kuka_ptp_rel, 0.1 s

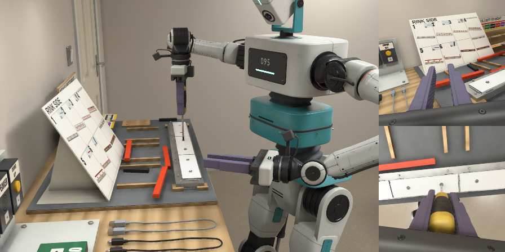R joints 101 59 -84 128 -76 99 106, 340 -225 152, 0 0 -100, -58 -82 0, 29. L joints -2 82 -34 119 -135 -27 17, 465 213 130, 69 -72 0, -72 -69 0, 24. Torso joints 399. Base. Camera 972 1128 531, -42 -86 -28, -90 44 -1

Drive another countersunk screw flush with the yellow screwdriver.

R: PTP_REL {A1 0.18, A2 0.41, A3 -0.14, A4 0.23, A5 0.17, A6 -0.27, A7 10.64}
R: GRIP(18.7)
L: PTP_REL {A1 -0.02, A2 0.01, A3 0.02, A4 0.04, A5 0.05, A6 0.02, A7 -0.06}
